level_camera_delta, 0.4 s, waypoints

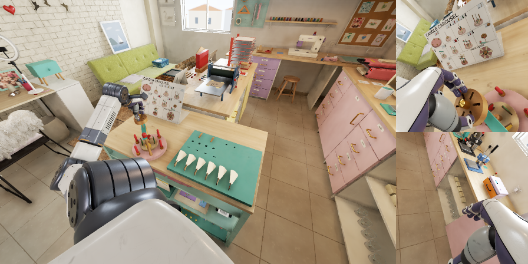R 446 298 104, 0 100 0, 93 0 38, 96, tips 15 -12 123, 21 106 124, 4 106 125, -13 107 122, -28 104 102. L -317 455 641, -2 100 4, 2 4 -100, 40, tips 14 -19 124, 24 -74 125, 6 -75 125, -10 -40 64, -22 -40 58. Head 51 42. Camera 721, 0 67 74, 100 0 0

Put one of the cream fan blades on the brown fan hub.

R500500500 L502481499500502499500t500500500i500500500m500500500r500500501l500500501
